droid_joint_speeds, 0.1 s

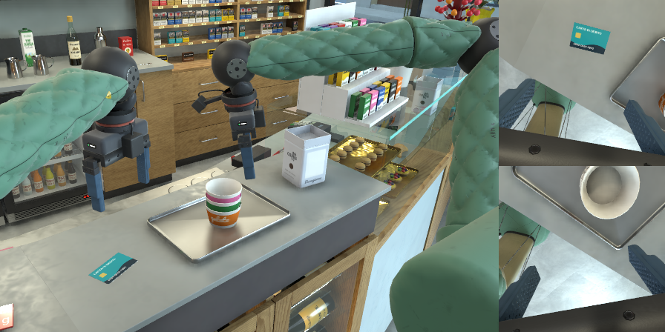R joints -6 131 23 118 133 -92 6, 546 -397 195, -14 -9 -99, 50 -86 0, 106. L joints 117 13 -87 91 -64 98 -100, 674 -155 204, 0 0 -100, 0 -100 0, 106. Torso joints 655. Camera 162 366 609, 40 -80 -45, -88 -46 4

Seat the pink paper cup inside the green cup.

[0.00, 0.00, 0.00, 0.00, 0.00, 0.00, 0.00, 0.04, 0.00, 0.00, 0.00, 0.00, 0.00, 0.00, 0.00, 0.03, 0.000]
